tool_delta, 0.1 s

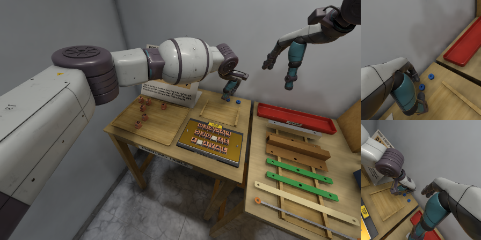R 343 240 460, 0 100 0, -5 0 100, 119, tips 21 -14 152, 30 130 154, 6 130 154. L 256 440 603, 0 100 -1, -67 -1 -75, 20, tips 24 -30 133, 25 -87 134, 9 -54 91. Base. Head -3 46. Camera 493, 0 72 70, 100 0 0

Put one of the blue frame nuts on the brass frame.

R500500500500500500500t500500500i500500500m500500500 L497489510501500502499t500500500i500500500m500500500 B500500500
